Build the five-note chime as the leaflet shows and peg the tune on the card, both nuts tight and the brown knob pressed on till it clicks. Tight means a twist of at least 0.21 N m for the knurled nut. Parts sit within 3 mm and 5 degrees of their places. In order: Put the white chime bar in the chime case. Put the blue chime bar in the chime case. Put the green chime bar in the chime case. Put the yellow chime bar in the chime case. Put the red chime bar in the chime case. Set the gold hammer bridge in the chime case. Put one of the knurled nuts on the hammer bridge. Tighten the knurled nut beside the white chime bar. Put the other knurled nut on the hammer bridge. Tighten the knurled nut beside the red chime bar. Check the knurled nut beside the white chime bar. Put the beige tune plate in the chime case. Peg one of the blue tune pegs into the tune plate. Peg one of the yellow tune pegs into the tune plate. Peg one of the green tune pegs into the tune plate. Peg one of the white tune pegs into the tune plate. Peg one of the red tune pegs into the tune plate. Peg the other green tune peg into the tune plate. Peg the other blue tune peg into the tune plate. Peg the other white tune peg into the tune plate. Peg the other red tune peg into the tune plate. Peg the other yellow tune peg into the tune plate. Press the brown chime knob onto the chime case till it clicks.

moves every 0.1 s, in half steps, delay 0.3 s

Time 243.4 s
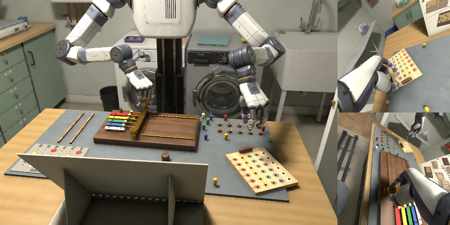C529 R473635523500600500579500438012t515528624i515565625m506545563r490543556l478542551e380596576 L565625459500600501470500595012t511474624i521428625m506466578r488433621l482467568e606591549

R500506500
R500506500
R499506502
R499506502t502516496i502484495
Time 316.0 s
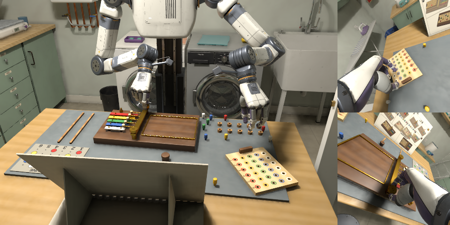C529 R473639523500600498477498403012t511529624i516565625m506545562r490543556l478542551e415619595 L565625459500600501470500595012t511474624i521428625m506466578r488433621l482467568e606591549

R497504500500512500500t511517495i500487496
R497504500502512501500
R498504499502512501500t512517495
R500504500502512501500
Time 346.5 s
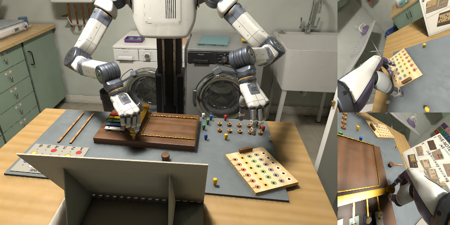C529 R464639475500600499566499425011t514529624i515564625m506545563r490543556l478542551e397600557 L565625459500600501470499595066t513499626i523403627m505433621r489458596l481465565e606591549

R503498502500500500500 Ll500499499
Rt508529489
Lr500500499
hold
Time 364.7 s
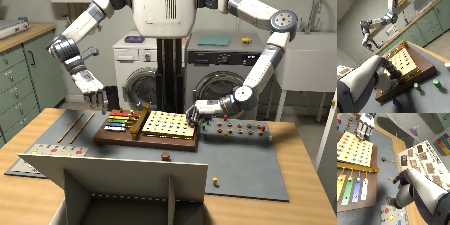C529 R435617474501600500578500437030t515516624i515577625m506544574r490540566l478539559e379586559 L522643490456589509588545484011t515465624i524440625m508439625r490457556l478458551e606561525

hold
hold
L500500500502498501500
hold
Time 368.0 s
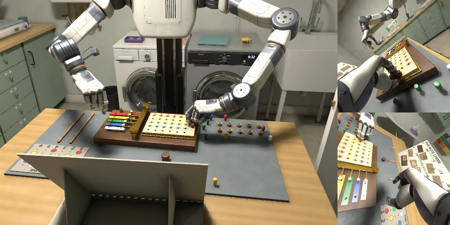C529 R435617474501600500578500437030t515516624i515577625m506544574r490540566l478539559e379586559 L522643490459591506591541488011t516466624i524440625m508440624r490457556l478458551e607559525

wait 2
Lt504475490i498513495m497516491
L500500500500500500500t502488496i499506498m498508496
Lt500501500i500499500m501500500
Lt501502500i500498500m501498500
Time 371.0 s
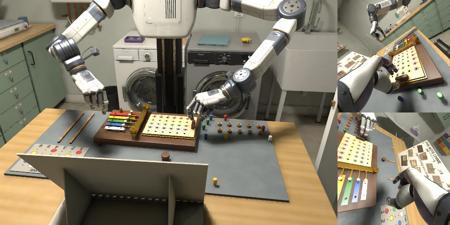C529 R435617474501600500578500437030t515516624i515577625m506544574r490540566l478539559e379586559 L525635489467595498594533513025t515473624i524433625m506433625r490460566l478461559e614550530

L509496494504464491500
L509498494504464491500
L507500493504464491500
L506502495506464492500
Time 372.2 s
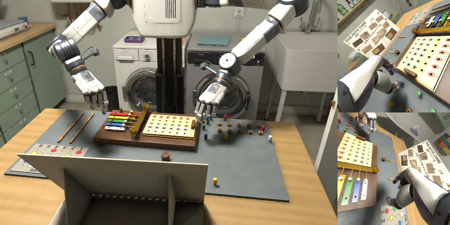C529 R435617474501600500578500437030t515516624i515577625m506544574r490540566l478539559e379586559 L531635485490599493564512576025t515473624i524433625m506433625r490460566l478461559e611537525

L503518495507462493500e490540493
L505520493506466495500
L505526493505470496500
L503526495504476498500
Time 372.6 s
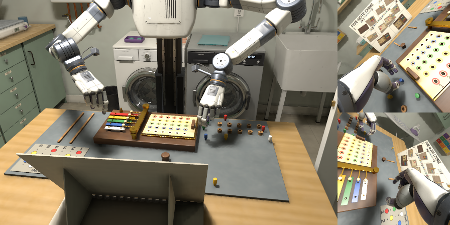C529 R435617474501600500578500437030t515516624i515577625m506544574r490540566l478539559e380586559 L532638484497600497540504592025t515473624i524433625m506433625r490460566l478461559e610542524

L500526500501484498500
L500520500500490500500
L500516500500494500500
L501510498500496500500
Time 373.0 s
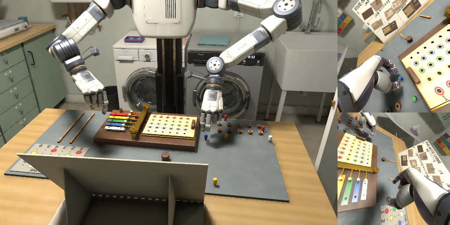C529 R435617474501600500578500437030t515516624i515577625m506544574r490540566l478539559e380586559 L533642483500600501520500598025t515473624i524433625m506433625r490460566l478461559e607548522

hold
hold
L500500500
L500502500
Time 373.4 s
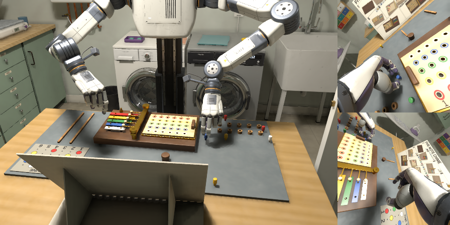C529 R435617474501600500578500437030t515516624i515577625m506544574r490540566l478539559e380586559 L533646483500600501514499599025t515473624i524433625m506433625r490460566l478461559e605551521

L500504500
L500508500
L500510500
L497512500
L497514500498500499500
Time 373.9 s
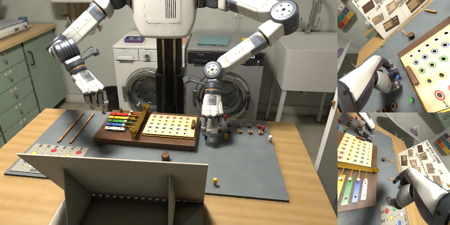C529 R435617474501600500578500437030t515516624i515577625m506544574r490540566l478539559e379586559 L533646483500600501514499599025t515473624i524433625m506433625r490460566l478461559e605551521

L497514500
L500512500
L500508500
L500508500
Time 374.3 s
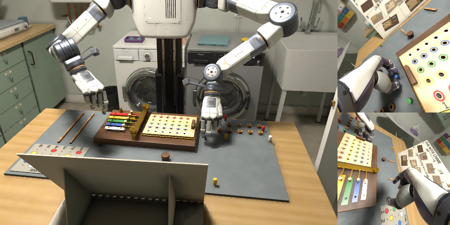C529 R435617474501600500578500437030t515516624i515577625m506544574r490540566l478539559e379586559 L533649483500600500514500599025t515473624i524433625m506433625r490460566l478461559e604553521

hold
L500504500
hold
hold
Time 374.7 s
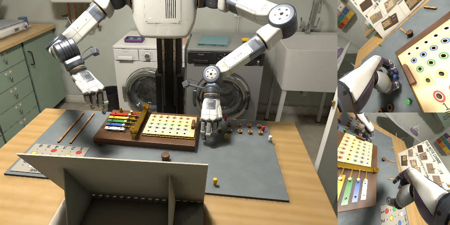C529 R435617474501600500578500437030t515516624i515577625m506544574r490540566l478539559e379586559 L533651483501600500514500599025t515473624i524433625m506433625r490460566l478461559e603554520

hold
L501500498t500496500i499505500m500504500
L502500497
Li500505500m500504500
Lt500497500i500505500m500504500
Lt500497500i500505500m500504500
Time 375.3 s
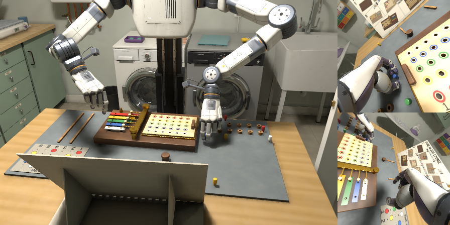C529 R435617474501600500578500437030t515516624i515577625m506544574r490540566l478539559e379586559 L533651483501600500514500599023t515472624i524434625m506434625r490460566l478461559e603555520

Lt500497500i500505500m500504500
Lt500497500i500506500m500504500
Lt500496500i500506500m500504500
Lt500501500i500501499m500504500
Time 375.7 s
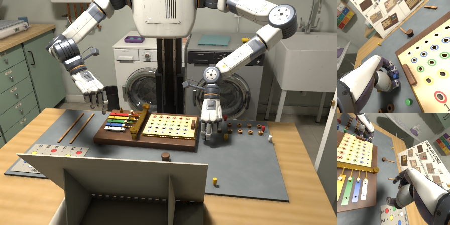C529 R435617474501600500578500437030t515516624i515577625m506544574r490540566l478539559e379586559 L533651482501600500514500599012t515468624i524441626m506440625r490460566l478461559e603555521

Lm500505500
Lt500497499i499504499m500500499
Lt501491498i499506499m500500499r500500499l501500499
Lt501490498r500500497l501500497
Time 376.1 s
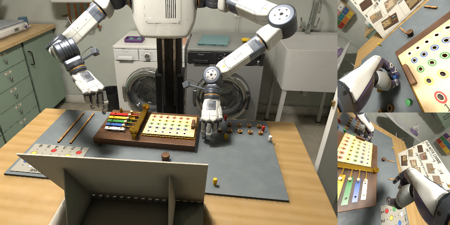C529 R435617474501600500578500437030t515516624i515577625m506544574r490540566l478539559e379586559 L533651482501600500514500599007t515466625i524445626m506444625r490460566l478461559e603555521

L500498500t501491498m500502499
L500496500i498506498m500503499r500500497
L500490500m500504499r500500497l500500498
L498486499t502492498l501499498
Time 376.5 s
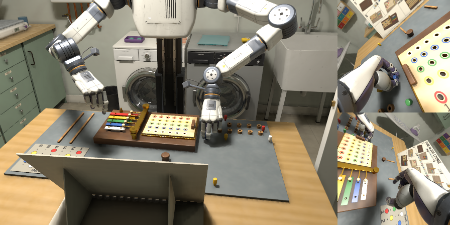C529 R435617474501600500578500437030t515516624i515577625m506544574r490540566l478539559e380586559 L533651482501600500514500599005t514465624i524446626m506444625r490460565l479461558e603555521

L497476500r500500497l501499498e504482498
L499468502t502491497r500499497l500499498e506476499
L500464500
L498470499r500499497l500500498
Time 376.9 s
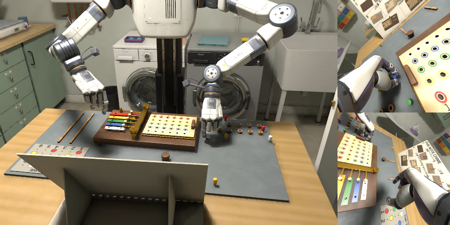C529 R435617474501600500578500437030t515516624i515577625m506544574r490540566l478539559e380586559 L533649482501600500514500599005t514465624i524446626m507445625r490460561l479460555e604554521

L497472498
L497466500i499507497r500499498l500499498
L493454500
L484448501502500501500e501468496
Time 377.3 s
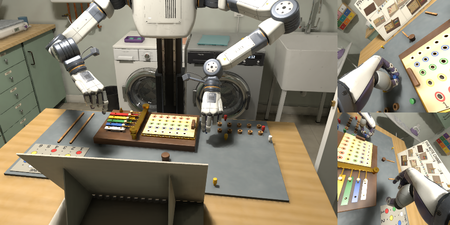C529 R435617474501600500578500437030t515516624i515577625m506544574r490540566l478539559e379586559 L533643482501600500514500599005t514465624i524446626m507445625r490459558l479459553e605549521

L468456504i498506498m499503498r500498499
L453474508t503491498
L442490510
L437498510
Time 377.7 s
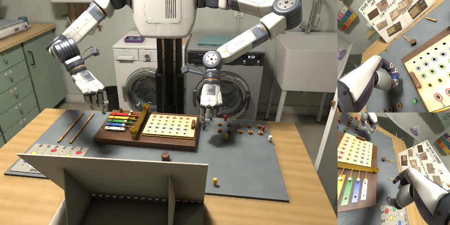C529 R435617474501600500578500437030t515516624i515577625m506544574r490540566l478539559e380586559 L531635482500600500514500599004t514465624i525448625m507445625r490459556l478458551e606545521

L435500509t502490497e443510463
L437502510i498507498e442510464
L436504511i498507497e442514467
L438512513m500504498e442520472
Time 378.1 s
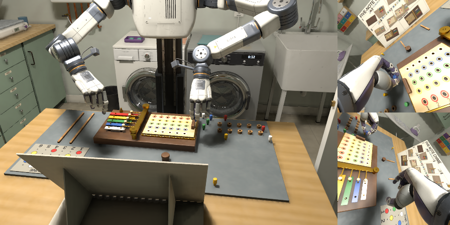C529 R435617474501600500578500437030t515516624i515577625m506544574r490540566l478539559e379586559 L521631484500600500514500599004t515465624i524447626m506445625r490457556l478458551e599545515

L444516510
L457526506t502490497
L469530503
L479528502
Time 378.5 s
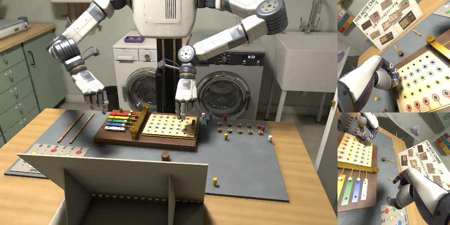C529 R435617474501600500578500437030t515516624i515577625m506544574r490540566l478539559e380586559 L508632486500600501514499599003t515464624i525448625m506445625r490457556l478458551e587548509

L487520501i497507498
L492514501
L494508501
hold
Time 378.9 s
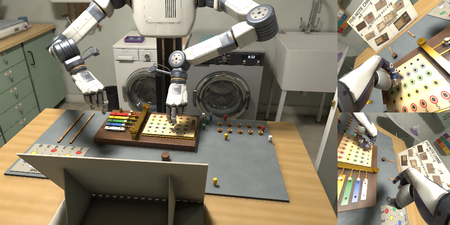C529 R435617474501600500578500437030t515516624i515577625m506544574r490540566l478539559e380585559 L501637487500600501514499599003t515464624i525448625m506445625r490457556l478458551e580553506

L497502500
hold
hold
Li498509497m500504499
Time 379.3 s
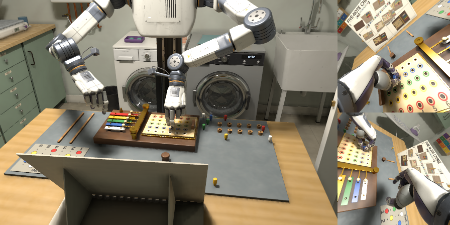C529 R435617474501600500578500437030t515516624i515577625m506544574r490540566l478539559e380585559 L500640487500600500514500599004t515464624i523447626m506445625r490457556l478458551e578555506

hold
hold
L500500500498500503500
L500502500495500507500
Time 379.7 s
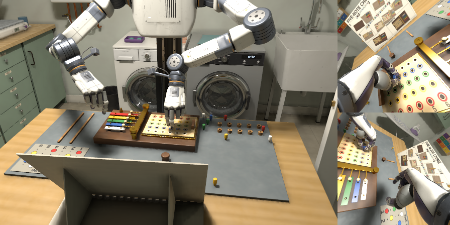C529 R435617474501600500578500437030t515516624i515577625m506544574r490540566l478539559e380585559 L499640487500600500514500599004t515464624i523447626m506445625r490457556l478458551e578555506

L502502501495500507500
L503502500495500507500
L501502498497500505500
L500502500498500503500
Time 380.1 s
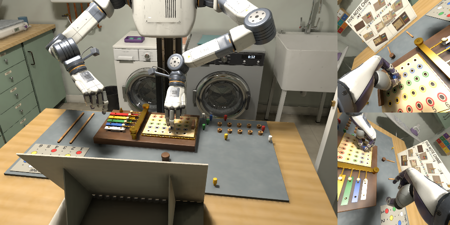C529 R435617474501600500578500437030t515516624i515577625m506544574r490540566l478539559e380585559 L499640487499600500514501599003t515465624i524448626m506445625r490457556l478458551e579556507

L499502502e497498498
L499504502
L499504502
L500504500
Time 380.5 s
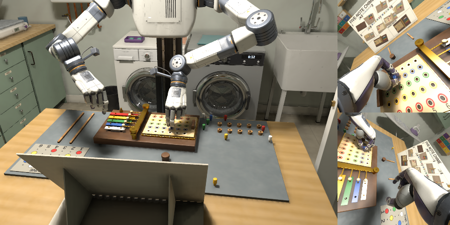C529 R435617474501600500578500437030t515516624i515577625m506544574r490540566l478539559e380585559 L499640487495600497514504599003t515465624i524448626m506445625r490457556l478458551e581557508

L500506500
L500508500
L500508500
L500508500
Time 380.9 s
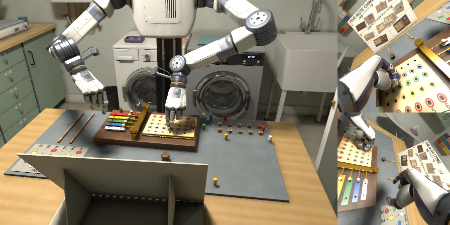C529 R435617474501600500578500437030t515516624i515577625m506544574r490540566l478539559e380586559 L499641487494600496514504599003t515465624i524448626m506445625r490457556l478458551e580557507

L500508500
L500506500
L500504500
L500504500
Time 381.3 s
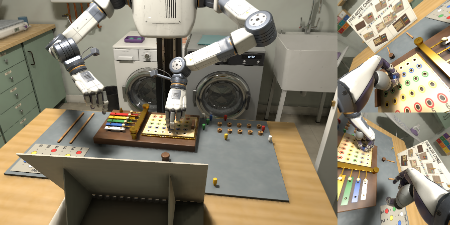C529 R435617474501600500578500437030t515516624i515577625m506544574r490540566l478539559e380586559 L499642487494600496514504599003t515465624i524448626m506445625r490457556l478458551e580558507

hold
L500500500
hold
hold
hold
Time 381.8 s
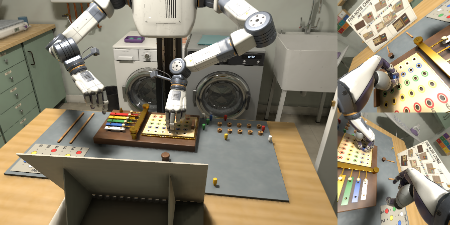C529 R435617474501600500578500437030t515516624i515577625m506544574r490540566l478539559e380586559 L499643487494600496514504599003t514465624i524448626m506445625r490457556l478458551e580558508

hold
hold
Lt502493498i499506497m500502499
Lt501498499i500502499m500501499
Lt500501500i500499500m500499500
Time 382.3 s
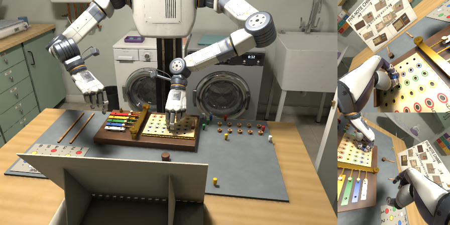C529 R435617474501600500578500437030t515516624i515577625m506544574r490540566l478539559e380586559 L499643487494600496514504599003t514465624i524448626m506445625r490457556l478458551e580558508

Lt500503500i499497500m500497500
Lt500505500i500494500m500495500
Lt500511500i500486500m500489500r500502504l500501504
Lt501511500i500486500l500501503
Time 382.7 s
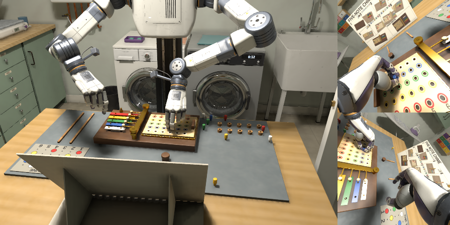C529 R435617474501600500578500437030t515516624i515577625m506544574r490540566l478539559e380586559 L499643487494600496514504599005t514466624i524447626m506444625r490457556l478458551e580558508

Lt501510500i499492499m500495500r500502507l501502506
Lt501507500i500499499l500501503
Li500501500l500500503
Lt500502500r500500502l500500502
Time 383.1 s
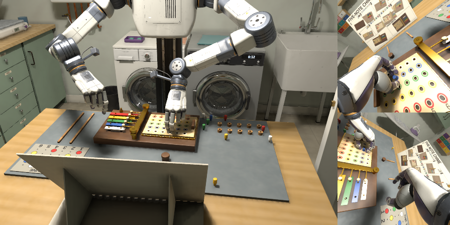C529 R435617474501600500578500437030t515516624i515577625m506544574r490540566l478539559e380586559 L499643487494600496514504599025t515474624i524435626m506434625r490459559l478459554e580558508

Lt500500501r500500502l501501502
Lt500499500r500500502l501501502
Lt500498500r500500502
Lt500497500
hold
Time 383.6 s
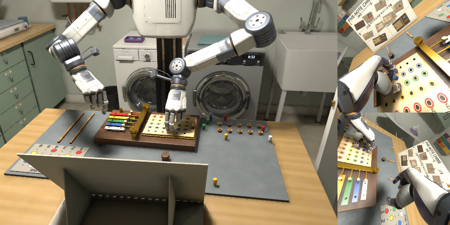C529 R435617474501600500578500437030t515516624i515577625m506544574r490540566l478539559e380586559 L499643487494600496514504599031t515480624i524433626m506433625r490460565l479461559e580558508

Lt499497500
Lt499497500
Lt499497500
hold
Lt500497500
Lt500498500
hold
L501498498
L501494498
L500488500
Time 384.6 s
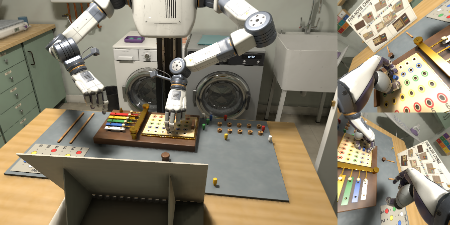C529 R435617474501600500578500437030t515516624i515577625m506544574r490540566l478539559e380586559 L499643487494600497514504599026t515475625i524433626m506433625r490460566l479461560e580558508

L500482500t500499500
L500478500
L500476500
L504476501502500497500
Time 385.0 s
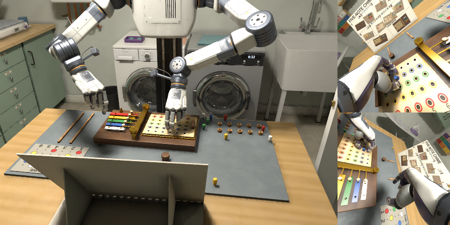C529 R435617474501600500578500437030t515516624i515577625m506544574r490540566l478539559e380586559 L499641487494600496514504599026t515474625i524433626m506433625r490460566l479461560e580558508

L511476498503500495500
L521474498505500493500
L534472497505500493500e519466504
L549480496503500492500e536468511
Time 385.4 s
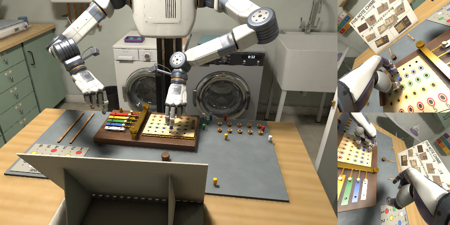C529 R435617474501600500578500437030t515516624i515577625m506544574r490540566l478539559e380586559 L500637487495600497514504599025t515473625i524433626m506433625r490460566l479461560e582555507

L564494496e553476522
L572504494e563486532
L575502491e567484537
L573504493e563486539
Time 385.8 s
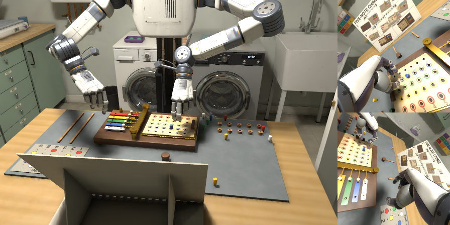C529 R435617474501600500578499437030t515516624i515577625m506544574r490540566l478539559e380585559 L506632486500600499514501599025t515473625i524433626m506433625r490460566l479461560e586549508

L573504493e561488542
L571504496e560486544
L571504496e556488546
L572502494e553488549
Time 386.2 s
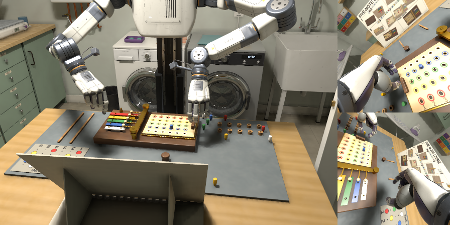C529 R435617474501600500578499437030t515516624i515577625m506544574r490540566l478539559e380585559 L523633485500600499514500599025t515473625i524433626m506433625r490460566l479461560e599546515

L575504494e554488552
L574506495e552500558
L571512496e548508560
L559528495e531512543
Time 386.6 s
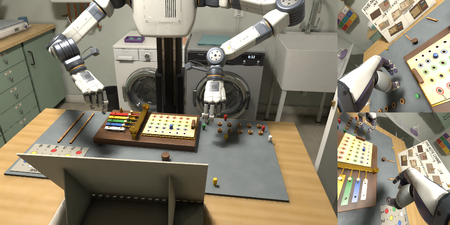C529 R435616474501600500578499437030t515516624i515577625m506544574r490540566l478539559e380585559 L537633484500600500514500599025t515473625i524433626m506433625r490460566l479461560e610544525

L544548496e513514519
L524556497
L512556496
L502546497
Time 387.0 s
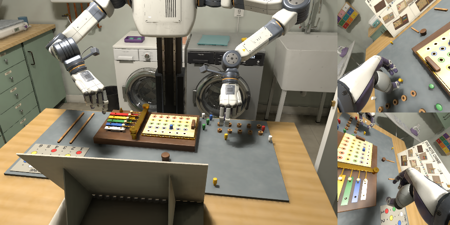C529 R435616474501600500578499437030t515516624i515577625m506544574r490540566l478539559e380585559 L550638483500600500514500599025t515473625i524433626m506433625r490460566l479461560e619545535

L500534500
L500522500
L500516500
L498508499
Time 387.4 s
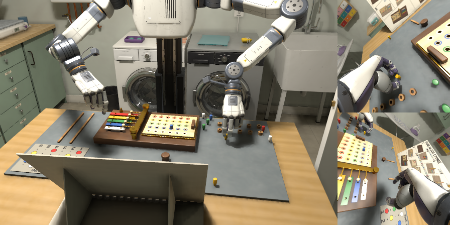C529 R435617474501600500578500437030t515516624i515577625m506544574r490540566l478539559e380586559 L553648482500600500514500599025t515473625i524433626m506433625r490460566l479461560e618549535

hold
hold
L500500500
hold
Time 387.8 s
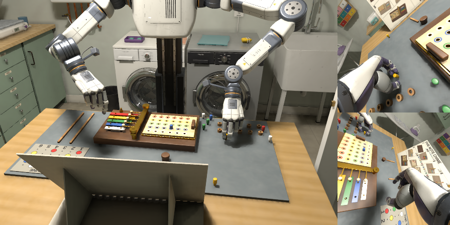C529 R435617474501600500578500437030t515516624i515577625m506544574r490540566l478539559e380586559 L553651483500600500514500599025t515473625i524433626m506433625r490460566l479461560e617552534

hold
L498500499t500497500i500502500m500501500
L498500496t500493498i500504499m500503499r500500498l500499499
Lt500498500i500502500m500501500r500501500l500499500
L501500496t500495499i500503499m500503499r500500499l500500499
Lt500501500i499500500m501500500r500500501l500500501
